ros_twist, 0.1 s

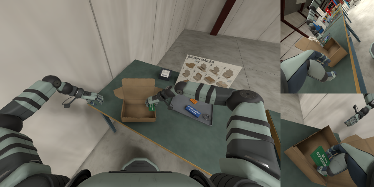R 508 -82 969, 16 -1 -99, 1 100 -1, 39, tips 13 13 105, 18 65 105, 3 65 106, -10 61 102. L 484 287 1024, 1 -21 -98, -9 97 -21, 30, tips 13 -18 104, 18 -61 105, 4 -60 105, -11 -61 102. Base. Head 0 50. Camera 133 1 1557, 64 0 -77, 0 -100 0

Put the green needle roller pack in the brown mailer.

right_twist: {linear: {x: -0.008, y: 0.241, z: -0.001}, angular: {x: 0.00, y: 0.00, z: 0.00}}
right_gripper: {position: 0.024}
right_thumb: {thumb_x: 0.000, thumb_y: 0.000, thumb_z: 0.000}
right_index: {index_x: 0.000, index_y: 0.000, index_z: 0.000}
right_middle: {middle_x: 0.000, middle_y: 0.000, middle_z: 0.000}
right_ring: {ring_x: 0.000, ring_y: 0.000, ring_z: 0.000}
left_twist: {linear: {x: 0.001, y: 0.003, z: -0.001}, angular: {x: 0.00, y: 0.00, z: 0.00}}
left_gripper: {position: 0.031}
left_thumb: {thumb_x: 0.000, thumb_y: 0.000, thumb_z: 0.000}
left_index: {index_x: 0.000, index_y: 0.000, index_z: 0.000}
left_middle: {middle_x: 0.000, middle_y: 0.000, middle_z: 0.000}
left_ring: {ring_x: 0.000, ring_y: 0.000, ring_z: 0.000}
cmd_vel: {linear: {x: 0.000, y: 0.000}, angular: {z: 0.00}}
head: {pan: 0.00, tilt: 0.00}
